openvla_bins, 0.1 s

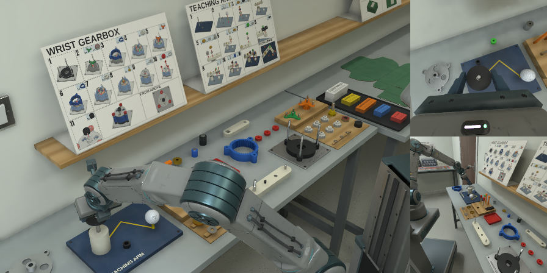R -297 208 1248, -29 43 86, 86 -27 42, 58. Base. Camera 989, 0 -84 -54

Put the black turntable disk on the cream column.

128 134 132 128 128 128 112 128 128 128
